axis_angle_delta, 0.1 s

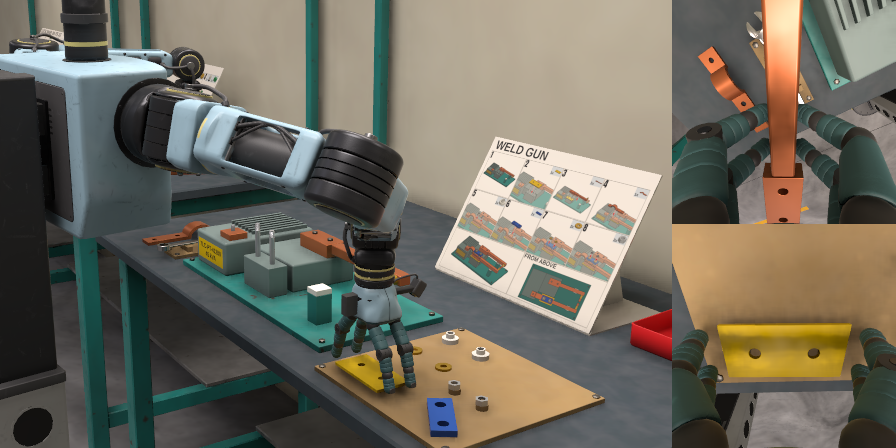R 338 -312 17, 0 0 -100, -13 -99 0, 112, tips 19 -73 127, 19 73 127, -19 73 127, -19 -72 128. L 469 437 174, 0 0 -100, -59 -81 0, 17, tips 19 16 130, 19 -18 131, -19 -17 131, -19 16 131. Base. Camera -527 -1288 611, 61 75 -27, 78 -63 1

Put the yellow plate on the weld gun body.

right position: -0.2 -0.1 -0.6; rotation: 0.33 -0.94 0.02 0.3; thumb: 0.0 0.5 0.3; index: 0.0 -0.5 0.3; middle: 0.0 -0.4 0.3; ring: 0.0 0.4 0.3
left position: -0.1 -0.1 0.6; rotation: 0.47 -0.89 0.02 0.2; gripper: 0.3; thumb: 0.0 -2.2 -1.1; index: 0.0 3.2 -1.8; middle: 0.0 3.3 -1.9; ring: 0.0 -3.2 -1.8
base: 0.0 0.0 0.0
